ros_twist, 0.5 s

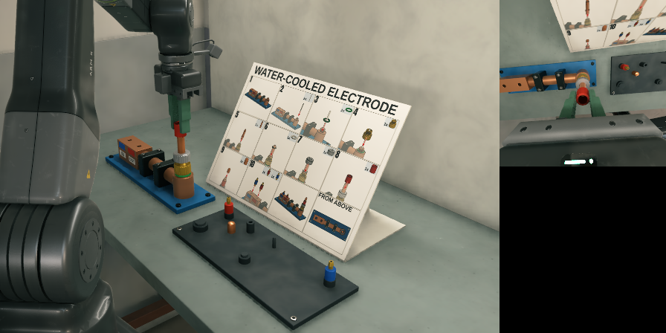R 513 275 175, 0 0 -100, -17 -99 0, 23. Base. Camera -155 -508 555, 68 60 -42, 66 -75 0

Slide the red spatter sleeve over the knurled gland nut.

twist: {linear: {x: 0.002, y: 0.000, z: -0.007}, angular: {x: 0.00, y: 0.00, z: 0.00}}
gripper: {position: 0.001}
cmd_vel: {linear: {x: 0.000, y: 0.000}, angular: {z: 0.000}}
